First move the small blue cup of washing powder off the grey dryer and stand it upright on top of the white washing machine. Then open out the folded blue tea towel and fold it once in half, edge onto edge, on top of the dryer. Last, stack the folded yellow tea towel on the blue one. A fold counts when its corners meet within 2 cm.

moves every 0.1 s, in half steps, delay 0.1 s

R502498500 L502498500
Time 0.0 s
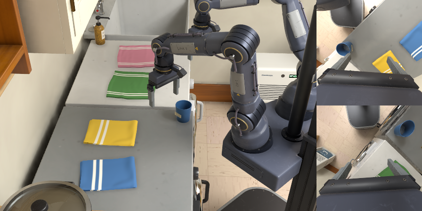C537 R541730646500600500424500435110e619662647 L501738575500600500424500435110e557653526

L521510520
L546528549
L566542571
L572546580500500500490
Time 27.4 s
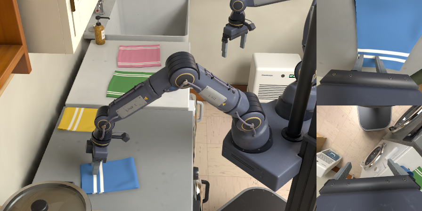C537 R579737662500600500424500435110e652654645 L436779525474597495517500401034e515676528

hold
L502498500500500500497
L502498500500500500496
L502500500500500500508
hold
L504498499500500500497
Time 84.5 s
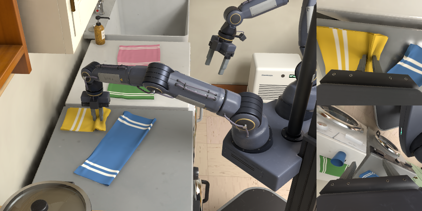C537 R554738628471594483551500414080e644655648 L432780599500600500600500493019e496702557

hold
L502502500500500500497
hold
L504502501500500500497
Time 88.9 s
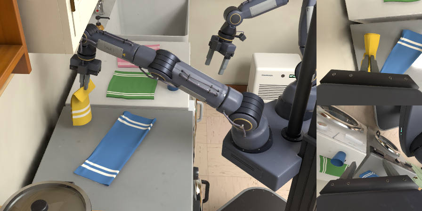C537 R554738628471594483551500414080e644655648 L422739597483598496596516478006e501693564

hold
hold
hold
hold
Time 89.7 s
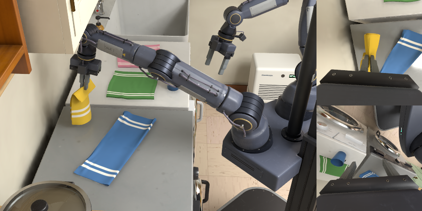C537 R554738628471594483551500414080e644655648 L422739597483598496596516478006e501693564

L533492490499532494500
L542488486498540492500
L540490488498538492500
L538490489498538492500
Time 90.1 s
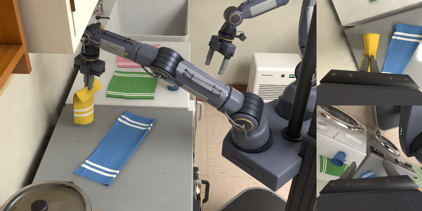C537 R554738628471594483551500414080e644655648 L428738595486599498590512458006e503688558

L538490489498538492500
L540490486498538492500
L540490488498538492500
L540492488498540492500
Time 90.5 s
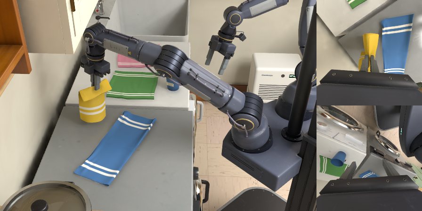C537 R554738628471594483551500414080e644655648 L436736592492600500573506432006e507681550

L538492489498538492500
L538494487498538492500e509490475
L538494487498538492500e508492473
L538494487499540494500
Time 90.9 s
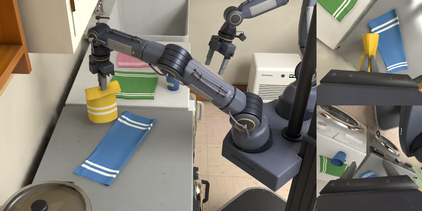C537 R554738628471594483551500414080e644655648 L444735590497600500552502415006e510678545

L538494489499538494500
L538496489499538496500
L536498487500540498500
L534498488500540500500
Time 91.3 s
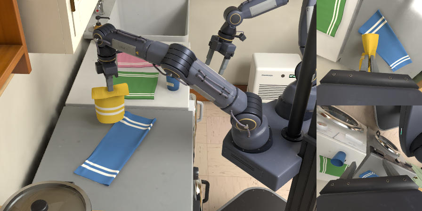C537 R554738628471594483551500414080e644655648 L450735588500600500530500405006e512675541

L537500489500540500500
L537502489500538500500
L535502490500538500500
L534502488500538500500
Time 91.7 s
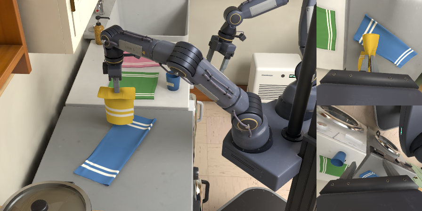C537 R554738628471594483551500414080e644655648 L458735585500600500499500400006e518670536

L532502488500540500500
L530504487500540500500
L527508485500538500500
L524514480500534500500e514496480
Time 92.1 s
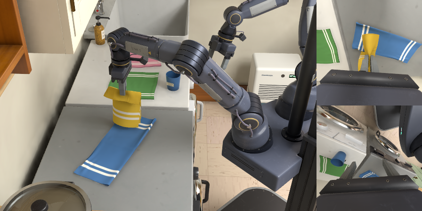C537 R554738628471594483551500414080e644655648 L463737583500600500474500403006e522668533

L518524473500528500500
L503542458500516500500
L487556445
L478564440
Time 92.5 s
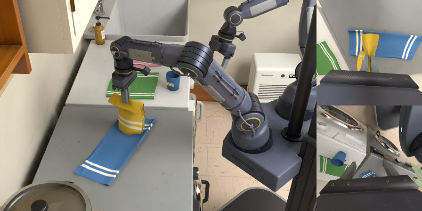C537 R554738628471594483551500414080e644656648 L464744576500600500458500409006e524667529

L475562438
L472562435
L473558437
L473556437
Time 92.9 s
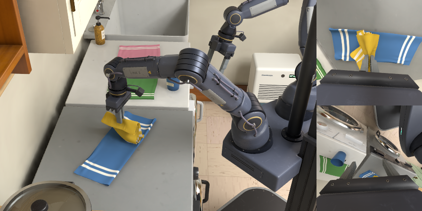C537 R554738628471594483551500414080e644656648 L459757564500600500459500409006e522671525

L472554435e480530474
L476542442e482528475
L480534449
L489528472
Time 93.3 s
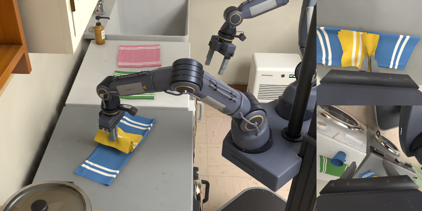C537 R554738628471594483551500414080e644656648 L452768550500600500459500409006e517677520

L498528490500500500535
L502518501
hold
hold
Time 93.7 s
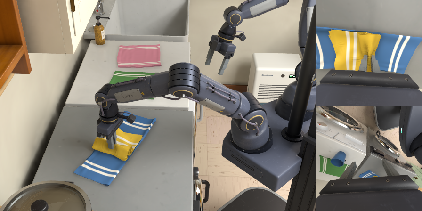C537 R554738628471594483551500414080e644656648 L452773549500600500459500409025e516679519

hold
hold
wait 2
L503464495
L507432488500500500506
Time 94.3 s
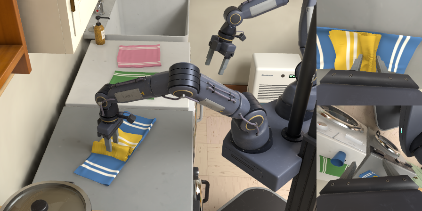C537 R554738628471594483551500414080e644656648 L452771548500600500459500409041e517678519

L532424470
L562442450500500500512
L581456436
L587464434500500500519
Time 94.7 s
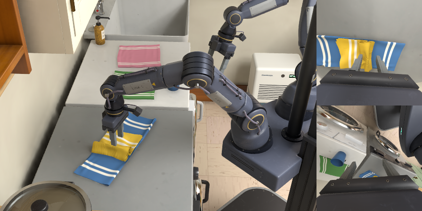C537 R554738628471594483551500414080e644656648 L462758539500600500459500409052e531667519

L589468434
L591468431500500500507
L591468431
L589468434500500500507
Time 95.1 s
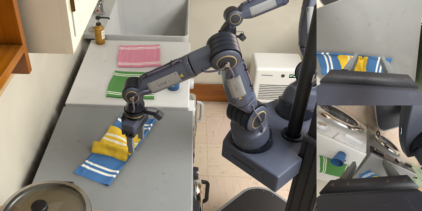C537 R554738628471594483551500414080e644656648 L478753527499600500459500409067e545657524

L591466431
L591466431500502498507
L589468432500502498500e542482564
L583470435e533488560
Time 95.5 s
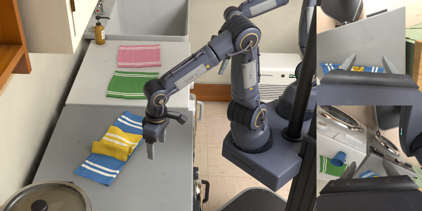C537 R554738628471594483551500414080e644656648 L496746514500600500458500409081e559650537

L556480458
hold
hold
hold
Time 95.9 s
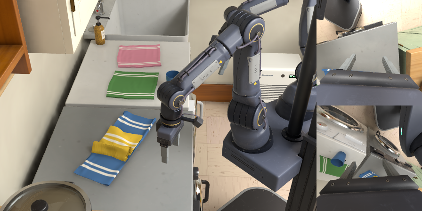C537 R554738628471594483551500414080e644655648 L505743507500600500458500409081e564649545

hold
hold
L502500500
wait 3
R469516474
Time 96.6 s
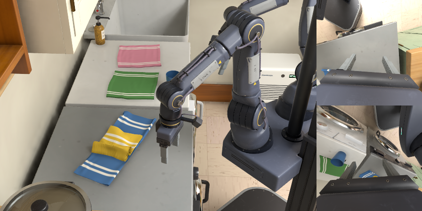C537 R554738628471594483551500414080e644655648 L505743507500600500458500409081e563649545

R434532448
R415540434
R417540433
R419540435
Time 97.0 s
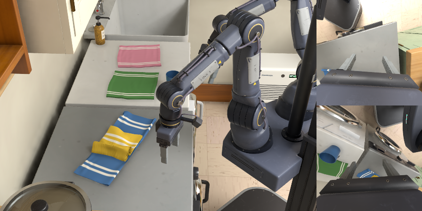C537 R541745618471594483552500414080e630658648 L505743507500600500458500409081e563649545

R419542437499500504500
R419546435495498512500
R419550435490496517500
R419552435487496522500
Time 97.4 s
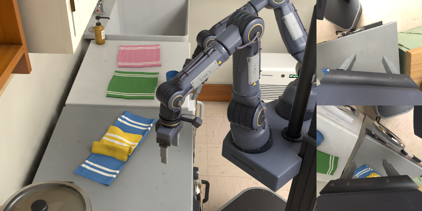C537 R521756603467592479553500415080e606667642 L505743507500600500458500409081e563649545

R417552437487496524500
R420552439487496522500
R425548442487496522500
R452530462491498514500
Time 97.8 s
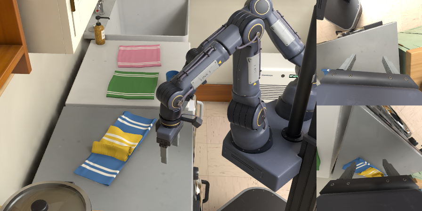C537 R506766592456585471555500417080e595674639 L505743507500600500458500409081e564649545

hold
hold
hold
R502498500
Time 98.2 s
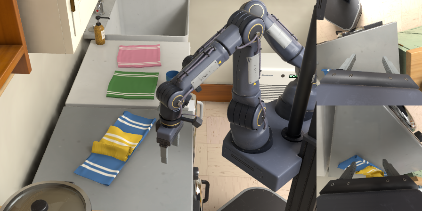C537 R502768588453582468556500417080e590679638 L505743507500600500458500409081e564649545

hold
R500498500
R500498500 L502498500
hold
hold
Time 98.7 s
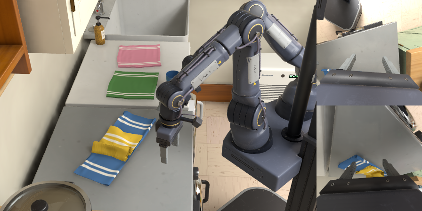C537 R502768588453582468556500417080e590679638 L505743507500600500458500409081e563649545

hold
L467512516
L429524531
L406532538
L406530538
